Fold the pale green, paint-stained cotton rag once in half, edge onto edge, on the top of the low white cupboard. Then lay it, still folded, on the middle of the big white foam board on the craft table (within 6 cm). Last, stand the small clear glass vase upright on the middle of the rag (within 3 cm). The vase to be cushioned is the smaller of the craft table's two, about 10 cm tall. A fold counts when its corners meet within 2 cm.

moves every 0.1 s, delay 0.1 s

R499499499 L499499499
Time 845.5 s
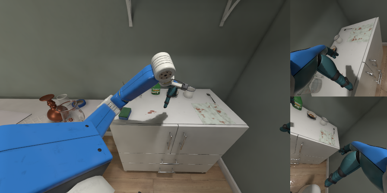C535 R594559282500600500555500584096t515488623i521606624m504606625e630558215 L531574351500600500445500416096t515512623i521394624m504394625e455579342 E533535

B504499505
B515496516
R500499501 B530492531
B543490544
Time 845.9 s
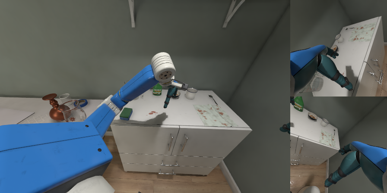C535 R594558283500600500555500584096t515488623i521606624m504606625e631558216 L531574352500600500445501416096t515512623i521394624m504394625e456580344 E533535

B552488554
B556488559
B556488559
B550489553
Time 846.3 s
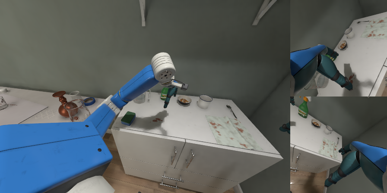C535 R594559283499600500555501584096t515488623i521606624m504606625e627558210 L531575351500600500445500416096t515512623i521394624m504394625e454580341 E533535

B540491543
L496497498 B527494529
B513497514
hold
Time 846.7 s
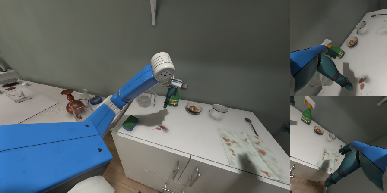C535 R593559282499600499555501584096t515488623i521606624m504606625e628558213 L530575351500600500445499416096t515512623i521394624m504394625e453579341 E533535

hold
hold
hold
hold
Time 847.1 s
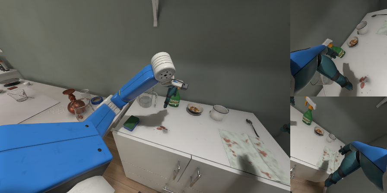C535 R594559282500600500555500584096t515488623i521606624m504606625e630558215 L531574351500600500445500416096t515512623i521394624m504394625e455579343 E533535

hold
hold
hold
hold
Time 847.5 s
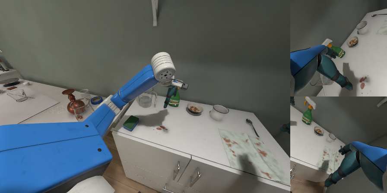C535 R594559282500600500555500584096t515488623i521606624m504606625e630558215 L531574351500600500445500416096t515512623i521394624m504394625e455579342 E533535

hold
R507506503500498500500t500510501i500490501m500489500e501500487 L510504495t500490501i500510501m500511500e504497501
R514514506500495500500t500512501i500488501m500488500e502500473 L521510490t500489501i500512501m500512500e507491503
R524522508500493500500t500513501i500487500m500488500e501499462 L533515485t500486501i500513500m500512500e511484505
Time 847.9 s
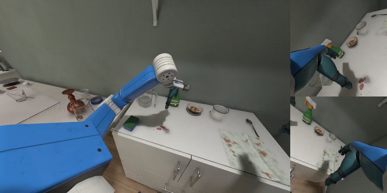C535 R596561283500600500553500585091t515493624i521599626m504600625e631558213 L534576350500600500445500416091t515507624i521401626m504400625e456579342 E533535

R530527510501491500500t500512500i500489500m500488500e499506465 L541519481t500488500i500511500m500512500e516479506
R534531513501490500500t500512500i500488500m500488500e498515472 L546522480500501500500t500488500i500512500m500512500e522477505
R535533514501489500500t500512500i500488500m500488500e497523482 L547524480t500488500i500512500m500512500e528479502
R534533515500489500500t500511500i500488500m500488500e496528490 L546523480t500488500i500512500m500512500e535490498
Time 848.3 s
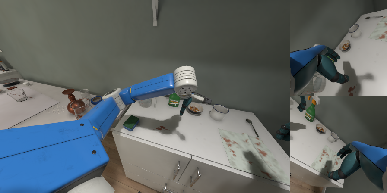C535 R608573289500600499541501591060t515509624i521584625m504585625e630560200 L551584343499600500445499417060t515491624i521416625m504415625e463571345 E533535

R534534515500489500500t500510500i500488500m500488500e496527494 L547523479t500490500i500512500m500512500e540502493
R534533514501490499500t500509500i500493500m500489500 L547523479t500491500i500507500m500511500
R534533514501490499500t500508500i500495500m500495500 L546523480500501499500t500492500i500505500m500505500
R533532514501490499500t500503500i500497500m500496500 L546523480t500497500i500503500m500504500
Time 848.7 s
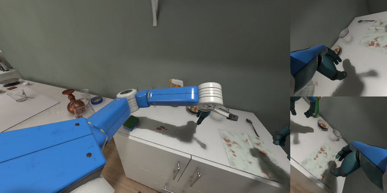C535 R623588295500600500526501596035t515521625i521571625m504571625e628570196 L571595335499600500445499417035t515479625i521429625m504429625e479569342 E533535

R532532514500490500500t500503500 L545523480i500501500m500501500
R533532514500489500500t500505499i500495499m500496499 L546523480t500495499i500505499m500503499
R533532515501489499500t500501500i500499500m500499500 L545523480t500499500i500501500m500501500
R532531515501490499500t500501500 L545522480501501499500t500494498i500504499m500502499e537502474
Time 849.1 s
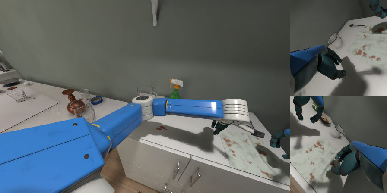C535 R636600300499600499513501599028t515525624i521568625m504568625e627577199 L588604328499600500444499417029t515476624i521432625m504431625e496573334 E533535

R528528513500491499500t500499500m500501500 L542520481t500501500i500499500m500499500e535500473
R522521510500493499500i500501500m500501500 L533516485e529501475
R515514507501495499500 L522511489i500498501e519501481
R507506503 L510504494
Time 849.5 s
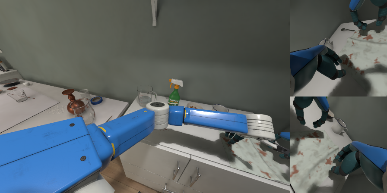C535 R648614306499600500499500600028t515525624i521568625m504568625e625582206 L606614320499600500444500417027t515474624i521433625m504432625e510573323 E533535

L502500498
hold
R498498500500500500500
hold
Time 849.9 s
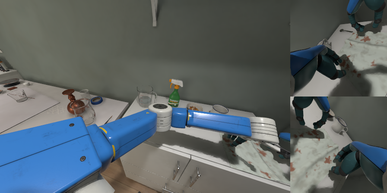C535 R650615307500600500498500600028t515525624i521568625m504568625e625583207 L608615319500600500443500418028t515475624i521432626m504431625e513573321 E533535

hold
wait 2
R498496499 L498497499
R497495499 L498496499
hold
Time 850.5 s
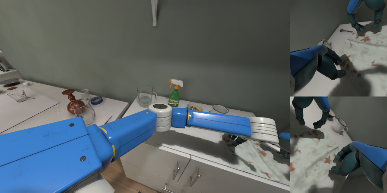C535 R650615307500600500498500600028t515525624i521568625m504568625e625583207 L608615319500600500443500418028t515475624i521432626m504431625e513574321 E533535

L498498500
hold
hold
R499507500 L498507500
R499515501 L498515500499501499500
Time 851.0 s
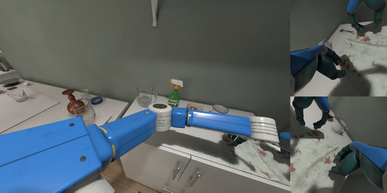C535 R650614307500600500498500600028t515525624i521568625m504568625e625582207 L608615319500600500443500418028t515475624i521432626m504431625e513573321 E533535

R499518501 L499518500
R499516500 L499516501
R498513500 L498513500
R498510500 L498510499
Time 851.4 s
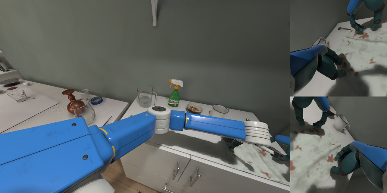C535 R650622307500600500498500600028t515525624i521568625m504568625e624585207 L608622319500600499443500418028t515475624i521432626m504431625e511577320 E533535

R498505499 L499505499
R499501499
hold
hold
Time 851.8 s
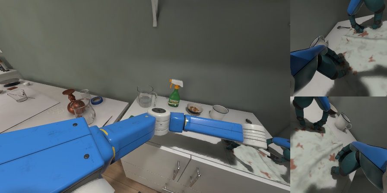C535 R650624307500600500498500600028t515525624i521568625m504568625e624587208 L609624320501600500443500418028t515475624i521432626m504431625e512579321 E533535

Rt500504500i500495500m500495500 Lt500496501i500506500m500504501
hold
Ri500495500m500495500 Lt500495500i500506500m500505500
Rt500504500i500495500m500495500 Lt500493500i500506500m500506500
Ri500495500m500495500 L499503501i500506500m500506500
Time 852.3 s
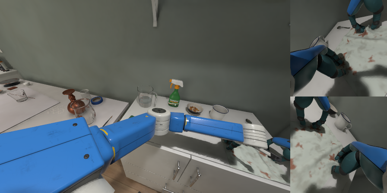C535 R650624307500600500498500600021t515528624i521564625m504564625e624587208 L609624320501600500443500418022t515473625i521437626m504435626e512579321 E533535

Rt500503500i500495500m500495500 Lt500494500i500506500m500505500
Rt500504500i500495500m500495500 Lt501493500i500507500m500506500
Ri500495500m500495500 Lt501493500i500507500m500505500
Rt500504500i500494500m500495500 Lt501493499i500507499m500505500
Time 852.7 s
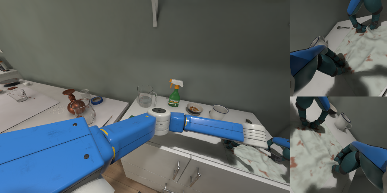C535 R650624307500600500498500600011t515532624i521558626m504557625e624587208 L609624320501600499443500418008t515466625i521444626m504442626e512579321 E533535

Rt500504500i500494500m500495500 Lt500493499i500507498m500506500
Rt500504500i500494499m500495500 Lt500493500m500506500
Rt500504500i500494498m500495500 Lm500505500
Rt500505500m500495500 Lt501495498i500503499m500501499
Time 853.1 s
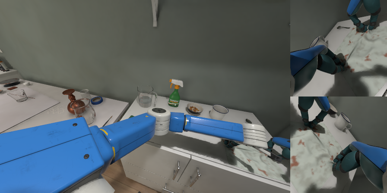C535 R650624308500600500498500600000t515536624i521551626m504551625e624587208 L609624320501600499443500418000t515461625i521451625m504449626e512579321 E533535

Rt500506500i500496499 Lt501489496i499507498m500504498
Rt501506498i499496499m500498499 Lt502484494i499510496m500505497
Rt501512496i499492497m500495497 Lt502484494m500506497
Rt502517494i498488495m501493496 Lt502484494
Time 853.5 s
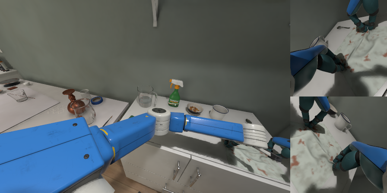C535 R650624308500600500498500600000t515536625i522550626m504549626e624587208 L609624320501600499443500418000t514459625i521453625m504450626e512579321 E533535

hold
Rm501494497
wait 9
R500500500 L498501501
R500492500 L498493501
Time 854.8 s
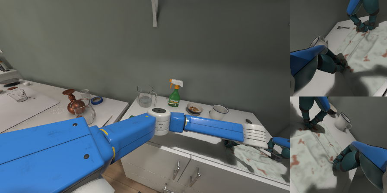C535 R650624308500600500498500600000t515536625i521550625m505548626e624587208 L609624320501600500443500418000t514459625i522453624m503451625e512579321 E533535

R501483500 L498484502
R501475502 L499475503
R501471505 L499472506
R502468512 L501469513
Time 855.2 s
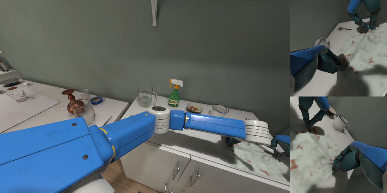C535 R650619308500600500498500600000t515536625i521550625m505548626e624584208 L608618320500600499443500418000t513458624i522453624m504452624e511576321 E533535

R504466518 L503466519e506478503
R505464523 L505464523t502499500i499496501m500497501e507475502
R505464523 L505465523e506476501
R504469520500500499500 L504470519i499497501
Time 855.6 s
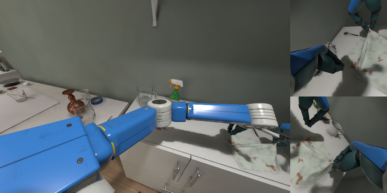C535 R652605314500600500498500600000t515536625i520550625m505548626e626578217 L610605327500600500443500418000t513458625i522453625m504452625e513568323 E533535

R503477514 L503477514
R501487507 L501487507t502497499i500499500
Lt502496499m501501500
L499498500i500501500
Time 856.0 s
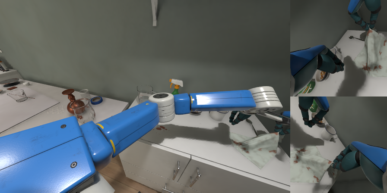C535 R654596321500600500498500600000t515536625i520550625m505548626e626572225 L612596333500600499443500418000t513459625i521450625m504449626e514562323 E533535

Li500499500
Lt502497499
Lt501497499m500501499
Lt501496499i500502499
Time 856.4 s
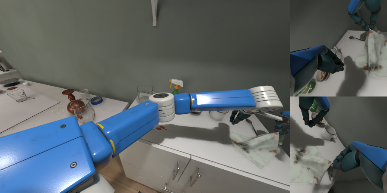C535 R654596321500600500498500600000t515536625i520550625m505548626e625572225 L612596333500600499443500418000t514459625i521449626m505450626e514561323 E533535

hold
hold
Lt501496498
L499500498
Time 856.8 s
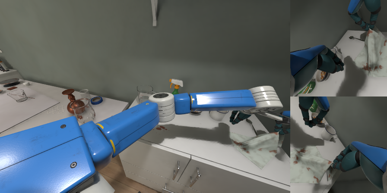C535 R654596321500600500498500600000t515536625i520550625m505548626e625572225 L612596333500600499443500418000t514458625i522449625m504450625e514561323 E533535

L502508493500498500500t501501499i500497500m500497500
L506518486500497500500t501510500i500488501m500489500
L511527479501496500500t501516500i500483501m500485500
L513532475501495500500i499486500m500486500
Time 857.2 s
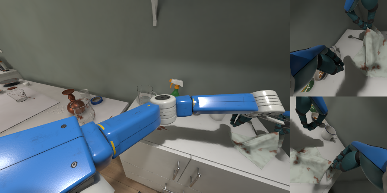C535 R654596321500600500498500600000t515536625i520550625m505548626e626572225 L614600331500600499445500417000t514460624i522446625m504446625e516563320 E533535

L513533474500495500500e519510474
L511530477500495500500e515502477
L507524484i500499500e513497483
L503517491501498500500e508497488
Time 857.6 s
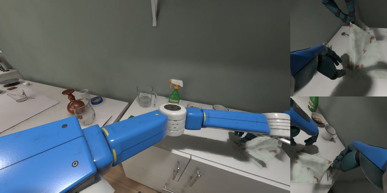C535 R654596321500600500498500600000t515536625i520550625m505548626e625572225 L619612322500600500450500413026t515474624i521432625m504433625e523567311 E533535

L500513496e504498493
L499512498e503500495
L498512500e502502496
L499511499e502501495
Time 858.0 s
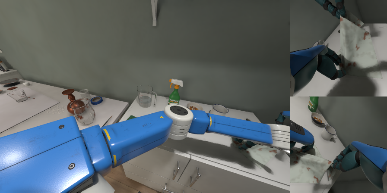C535 R654596321500600500498500600000t515536625i520550625m505548626e625572226 L620621318499600501452500412027t515474624i521432625m504432625e525566308 E533535

L498506499
L498502499
Lt501501501
L499502500499500500500
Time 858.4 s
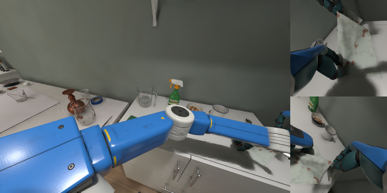C535 R654596321500600500498500600000t515536625i520550625m505548626e626572226 L621624318500600501452501412027t514474624i521432625m504432625e525566308 E533535

hold
Lt501495500i500505500m500505500
L498503499
Lt501494500i500505500m500505500
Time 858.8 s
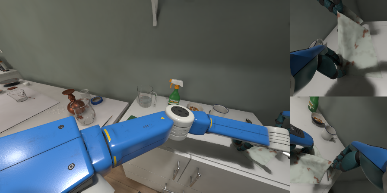C535 R654596321500600500498500600000t515536625i520550625m505548626e626572226 L621624319500600500452500412026t514474625i521433625m504433625e525566308 E533535

Lt500495500i500505500m500505500
Lt500496500i500505500m500505500
Lt500495500i500505500m500505500
Lt500495500i500505500m500505500
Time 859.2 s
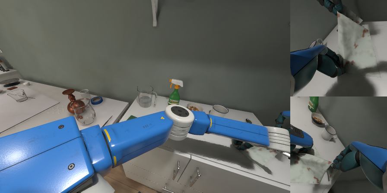C535 R655596321500600500498500600000t515536625i520550625m505548626e626572226 L621624318500600500452500412013t515468625i521440625m504440625e525566308 E533535

Lt501495500i500505500m500505500
Lt501495500i500505500m500505500
Lt501495500i500506500m500505500
Lt500495500i500506500m500505500
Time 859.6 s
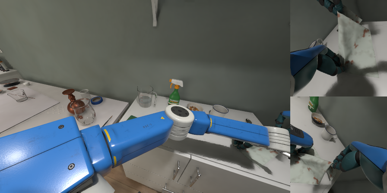C535 R655596321500600500498500600000t515536625i520550625m505548626e626572226 L621624318500600500452500412002t515463625i521446626m504446625e525566308 E533535

Lt500494500i500506499m500505500
Lt500496499i500503499m500502499
Lt501491497i500507498m500503498
L498500500t501485495i499510496m500505497e501495499
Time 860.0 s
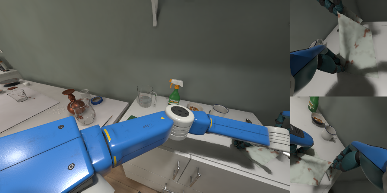C535 R654596321500600500498500600000t515536625i520550625m505548626e626572226 L621623319500600500452500412000t515462626i521449626m504449626e525566308 E533535

L497490501t502482494i499512496m500506497e500486503
L496480503e500480506
L494472505e497478509
L491469509500502500500t501482494
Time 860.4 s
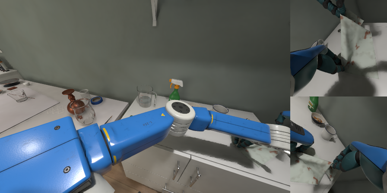C535 R654596321500600500498500600000t515536625i520550625m505548626e625572225 L620620319500600500452500412000t516462625i523450626m504450625e524561309 E533535

L487467516500504500500
L485465522500505500500
L485464525499506500500
L487467523499505500500m501504498
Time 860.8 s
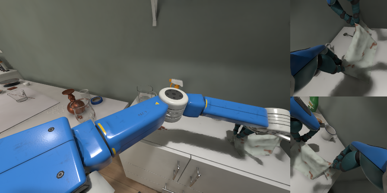C535 R654596321500600500498500600000t515536625i520550625m505548626e625572226 L617609324500600500449500414000t516462626i523450626m504451625e519553318 E533535

L489473518500504499500
L492481512500503500500
L495491505
hold
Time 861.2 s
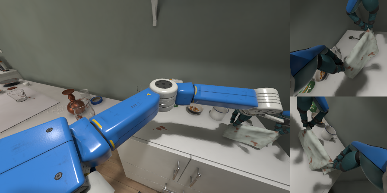C535 R654596321500600500498500600000t515536625i520550625m505548626e626572225 L612596333500600500443500418000t516462626i523450626m505451625e513548324 E533535

L498499500
hold
hold
hold
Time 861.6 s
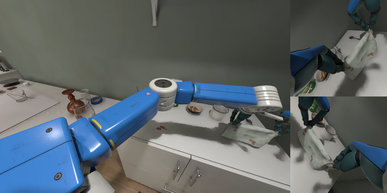C535 R654596321500600500498500600000t515536625i521550625m505548626e625572225 L612595333500600500443500418000t516462626i523450626m505451625e513548324 E533535

hold
hold
hold
hold
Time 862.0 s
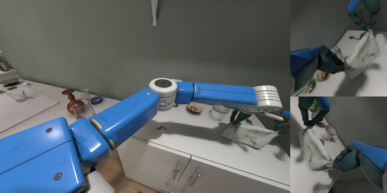C535 R654596321500600500498500600000t515536625i521550625m505548626e625572225 L612595333500600500443500418000t516462626i523450626m505451625e513548324 E533535

hold
hold
hold
hold
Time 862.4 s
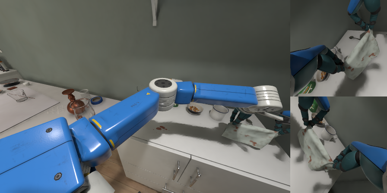C535 R654596321500600500498500600000t515536625i521550625m505548626e625572225 L612595333500600500443500418000t516462626i523450626m505451625e513548324 E533535

hold
hold
R498506500501500500500 L496507501501499499500e499501501
R495513500503500500500 L493514501503499498500
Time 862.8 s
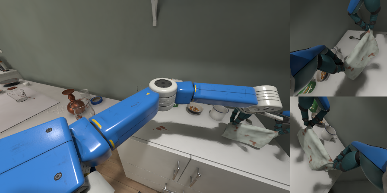C535 R654596321500600500498500600000t515536625i521550625m505548626e625572225 L612595333500600500443500418000t516462626i523450626m505451625e513548324 E533535

R490515496505500500500 L488515497505499497500
R486511491506500500500 L483511493505500497500
R483506487506500500500 L480507489505500497500
R482503486506500500500 L480504488505500496500
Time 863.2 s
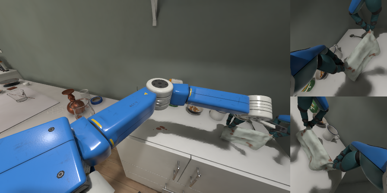C535 R651602320500600506497494600000t515536625i521550625m505548626e625578219 L608601332503600505444506418000t516462626i523450626m505451625e509550327 E533535

R483502486506500500500 L481503488505500496500
R485502488506500500500 L483502489504500497500
R491501492 L489501493
L495500497501500500500
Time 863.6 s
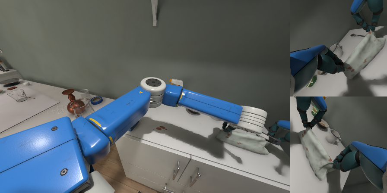C535 R644603315500599515498485599000t515537625i521550625m505548626e625583209 L602603328509599512444515418000t516462626i523450626m505451625e504551332 E533535

hold
hold
hold
R499498499
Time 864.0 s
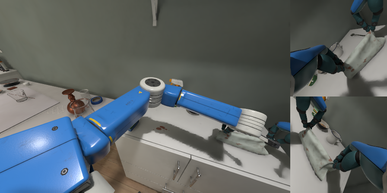C535 R643603315499599516498484599000t515537625i521550625m505548626e625584208 L601604327509599513444516418000t516462626i523450626m505451625e504551332 E533535

hold
R498501495502500499500 L497500496501500499500
R496506485505501500500 L495505488504501497500
R493511475508502500500 L492511479507502495500e502504499
R491515469511503500500 L490515472509503494500
